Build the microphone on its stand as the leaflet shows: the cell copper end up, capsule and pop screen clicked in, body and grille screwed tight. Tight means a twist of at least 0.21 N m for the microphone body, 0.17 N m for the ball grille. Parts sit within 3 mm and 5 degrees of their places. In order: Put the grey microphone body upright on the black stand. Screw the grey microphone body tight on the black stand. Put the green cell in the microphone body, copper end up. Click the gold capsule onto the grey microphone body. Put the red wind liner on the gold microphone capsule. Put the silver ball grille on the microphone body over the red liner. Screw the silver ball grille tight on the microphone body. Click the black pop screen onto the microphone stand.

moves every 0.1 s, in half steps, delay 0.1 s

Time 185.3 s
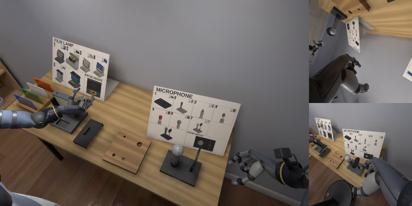C552 R564656302433572485515533593040t515509625i515585625m506543574r490540566l478539559e566635214 L420675400539469587411464527039t516490624i515416625m506457574r490460566l478460559e325631332

done
